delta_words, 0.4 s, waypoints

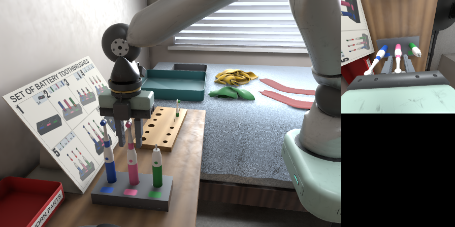R -96 309 502, 0 100 0, 99 0 -14, 30. Base. Camera 467, 0 43 90, 100 1 0

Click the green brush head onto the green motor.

R up 3 away 1 tipaway 0 open 6 B500500500
